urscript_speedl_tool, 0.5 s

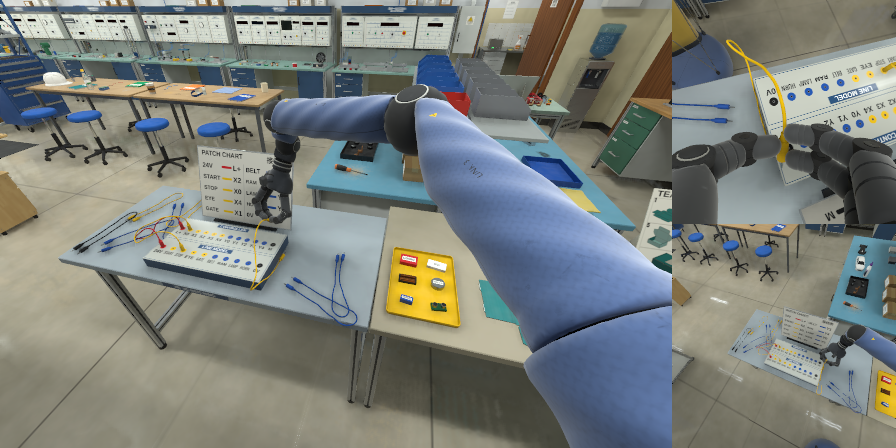R -228 568 738, -30 90 -32, -81 -6 58, 3, tips 0 -15 159, 15 9 159, -15 13 161. Base. Head -5 38. Camera 751, 0 62 78, 100 0 0

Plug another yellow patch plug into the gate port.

speedl(in_tool([0.083, 0.080, -0.009, -0.58, 0.34, 0.94]), a=5)
rq_move(255)
set_thumb([0.000, 0.000, 0.000])
set_index([0.000, 0.000, 0.000])
set_middle([0.000, 0.000, 0.000])
set_base([0.000, 0.000, 0.000])
set_head([0.00, 0.00])
